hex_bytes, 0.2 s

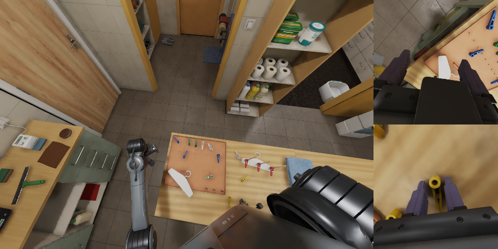R 401 1022 -146, 27 92 28, 71 0 -70, 33. L -232 776 144, 0 100 0, 86 0 51, 94. Base. Camera 1042, 0 91 41, 100 0 0

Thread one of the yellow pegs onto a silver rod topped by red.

8007FE7F8800800800E84800800800800800800000800800800
